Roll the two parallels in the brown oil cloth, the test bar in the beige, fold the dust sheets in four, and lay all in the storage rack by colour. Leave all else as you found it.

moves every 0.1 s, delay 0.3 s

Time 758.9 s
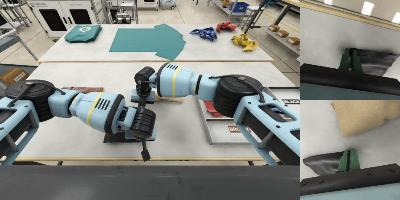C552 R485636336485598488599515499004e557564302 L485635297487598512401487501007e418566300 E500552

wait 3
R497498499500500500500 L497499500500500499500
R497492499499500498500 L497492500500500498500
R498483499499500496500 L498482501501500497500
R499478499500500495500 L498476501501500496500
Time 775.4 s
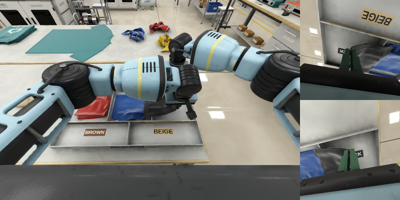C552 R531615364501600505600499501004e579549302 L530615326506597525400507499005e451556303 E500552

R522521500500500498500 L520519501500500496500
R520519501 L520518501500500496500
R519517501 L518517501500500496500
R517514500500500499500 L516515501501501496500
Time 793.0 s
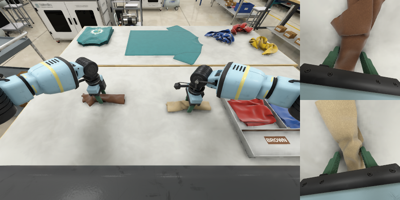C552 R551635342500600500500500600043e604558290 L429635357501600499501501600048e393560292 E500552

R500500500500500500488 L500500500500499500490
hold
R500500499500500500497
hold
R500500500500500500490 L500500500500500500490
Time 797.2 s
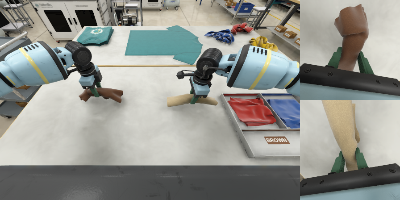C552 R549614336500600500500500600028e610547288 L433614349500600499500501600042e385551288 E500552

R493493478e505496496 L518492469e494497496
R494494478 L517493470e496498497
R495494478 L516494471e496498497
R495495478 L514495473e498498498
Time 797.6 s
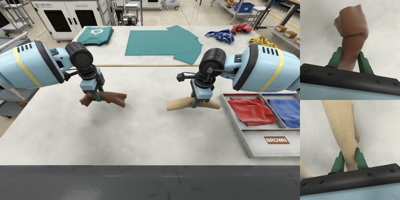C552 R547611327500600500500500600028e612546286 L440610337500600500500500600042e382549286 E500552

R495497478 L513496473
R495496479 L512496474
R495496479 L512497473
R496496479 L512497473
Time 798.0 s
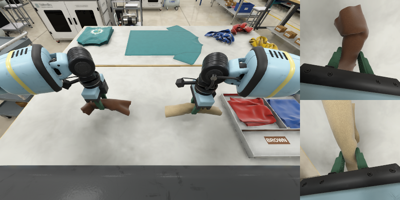C552 R544609317500600500500500600028e614545285 L447609325500600500500500600042e381548285 E500552

R497497478 L512497472
R497498478 L512497471
R496498478 L511497471
R495498479 L511497472e503498503
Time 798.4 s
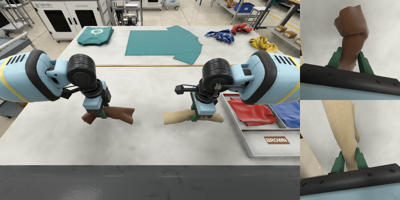C552 R542608308500600500500500600028e616545284 L452608313500600500500500600042e381549285 E500552

R495498480 L510498473e503497503
R497498484 L508499479
R499498489 L505499485
R500499494 L503499492
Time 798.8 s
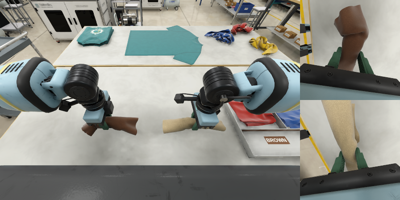C552 R540608299500600500500500600028e616545283 L457607301501600500500500600042e382549285 E500552

hold
R500498500
hold
hold
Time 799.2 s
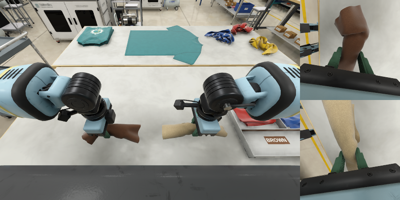C552 R540608295500600500500500600028e616546283 L459608296501600499500501600042e382549286 E500552

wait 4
B500499500
B500497500
B499496500
B499495500
B499494500
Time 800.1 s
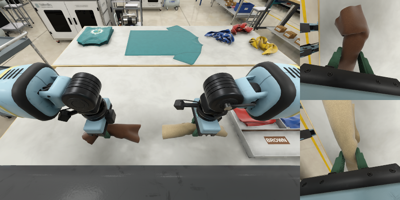C552 R540608295500600500500500600028e616546283 L459608296501600499500501600042e383549286 E500552

B499492500
B499492500
B499491500
B499491500
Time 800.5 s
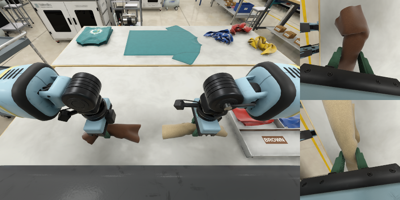C552 R540608295500600500500500600028e616546283 L459608296501600499500501600042e383549286 E500552

B499490500
B499490500
B499489500
B499489500
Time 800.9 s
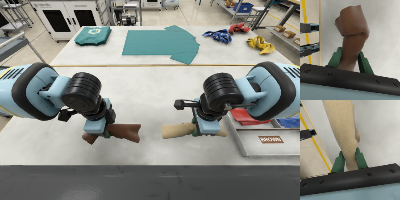C552 R540608295500600500500500600028e616546283 L459608296501600499500501600042e382549286 E500552

B499490501
B499490501
B499491500
B499491500
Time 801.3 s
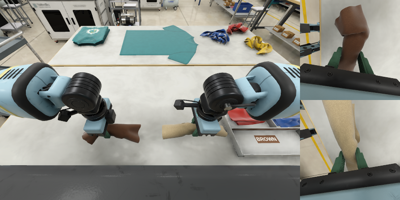C552 R540608295500600500500500600028e616546283 L459608296501600499500501600042e382549286 E500552

B499492500
B499492500
B499493500
B499495500
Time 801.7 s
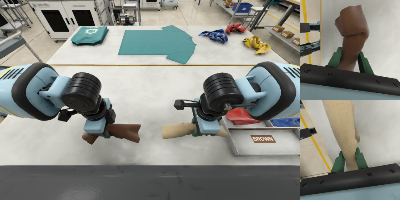C552 R540608295500600500500500600028e616546283 L459608296501600499500501600042e382549286 E500552

B499496500
B500497500
hold
hold
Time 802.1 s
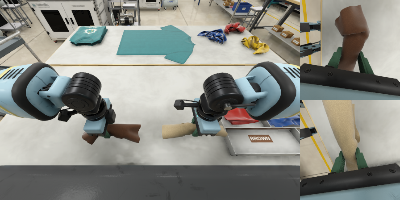C552 R540608295500600500500500600028e616546283 L459608296501600499500501600042e382549286 E500552

B500499500
B499498500
B499497500
B499495500
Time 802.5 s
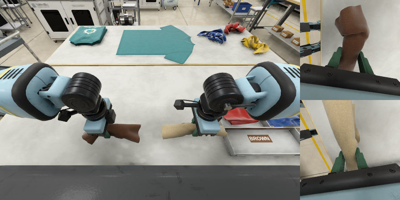C552 R540608295500600500500500600028e616546283 L459608296501600499500501600042e382549286 E500552

B500494500
B500493500
B499493500
B499492500
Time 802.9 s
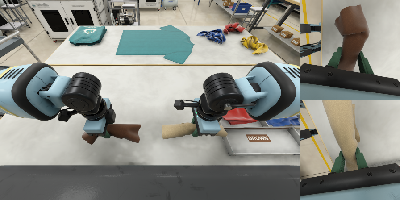C552 R540608295500600500500500600028e616546283 L459608296501600499500501600042e382549286 E500552

B499491500
B499490500
B499490500
B499490500
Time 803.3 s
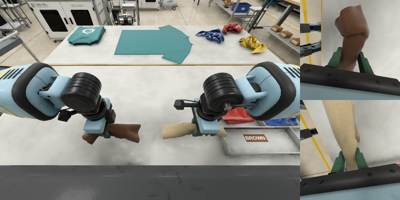C552 R540608295500600500500500600028e616546283 L459608296501600499500501600042e382549286 E500552

B498490500
B498490500
B499490500
B499490501
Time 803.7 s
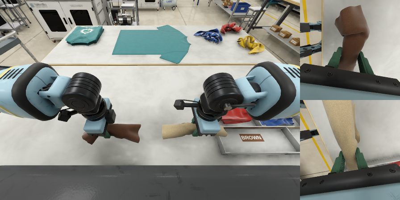C552 R540608295500600500500500600028e616546283 L459608296501600499500501600042e382549286 E500552

B499490501
B499491500
B499491500
B499492500
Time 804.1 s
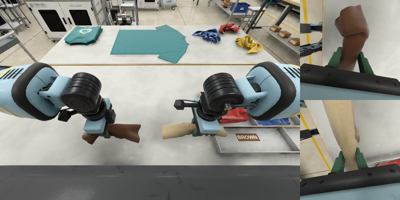C552 R540608295500600500500500600028e616546283 L459608296501600499500501600042e382549286 E500552

B499493500
B499495500
B500496500
B500497500
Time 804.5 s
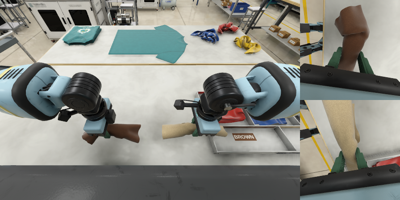C552 R540608295500600500500500600028e616546283 L459608296501600499500501600042e382549286 E500552

hold
B500499500
hold
B499498500
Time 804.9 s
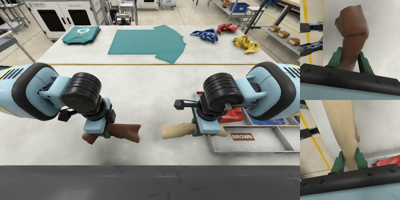C552 R540608295500600500500500600028e616546283 L459608296501600499500501600042e382549286 E500552

B499497500
B500495500
B500494500
B499494500
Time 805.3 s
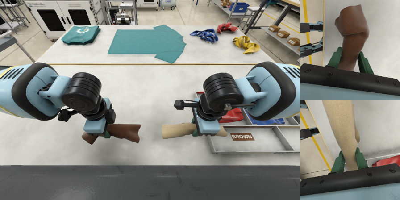C552 R540608295500600500500500600028e616546283 L459608296501600499500501600042e382549286 E500552

B499493500
L499498499 B499492500
B499491500
B499490500
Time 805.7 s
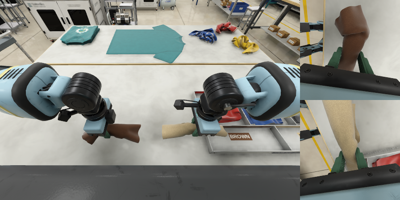C552 R540608295500600500500500600028e616546283 L459608296501600499500501600042e382549286 E500552

B499490500
B499490500
B498490500
B498490500
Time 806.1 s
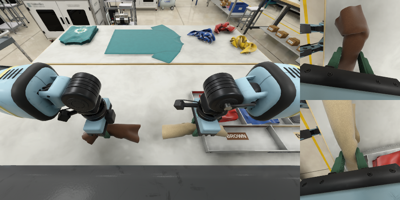C552 R540608295500600500500500600028e616546283 L459608296501600499500501600042e382549286 E500552

B499490500
B499490500
B499490501
B499491501
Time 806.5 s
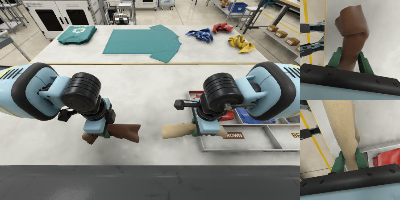C552 R540608295500600500500500600028e616546283 L459608296501600499500501600042e382549286 E500552

B499492500
B499493500
B499494500
B500495500
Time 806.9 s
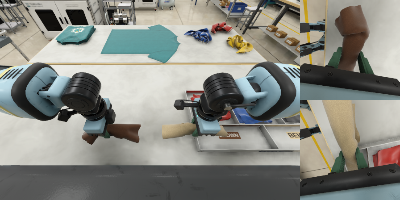C552 R540608295500600500500500600028e616546283 L459608296501600499500501600042e382549286 E500552

B500496500
B500497500
hold
hold
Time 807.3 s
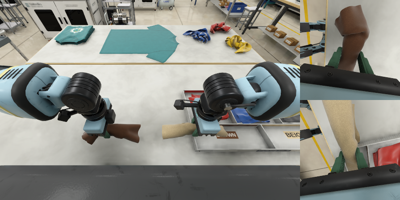C552 R540608295500600500500500600028e616546283 L459608296501600499500501600042e382549286 E500552

B499499500
B499497500
B500496500
B500495500
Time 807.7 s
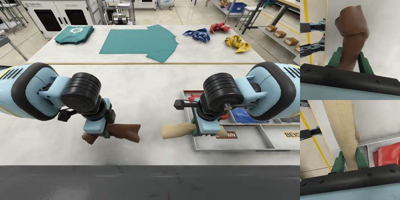C552 R540608295500600500500500600028e616546283 L459608296501600499500501600042e382549286 E500552

B499494500
B499493500
B499493500
B499492500
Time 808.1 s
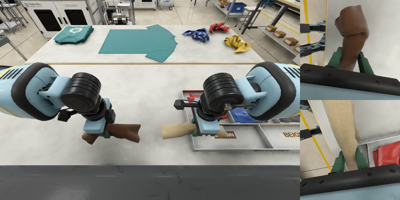C552 R540608295500600500500500600028e616546283 L459608296501600499500501600042e382549286 E500552

B499491500
B499490500
B499490500
B499489500
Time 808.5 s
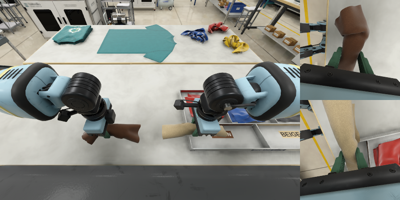C552 R540608295500600500500500600028e616546283 L459608296501600499500501600042e382549286 E500552

B499489500
B499490500
B498490500
B498490501
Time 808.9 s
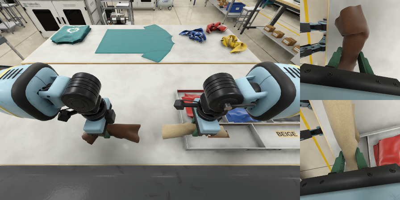C552 R540608295500600500500500600028e616546283 L459608296501600499500501600042e382549286 E500552

B499491501
B499491500
B499492500
B499493500
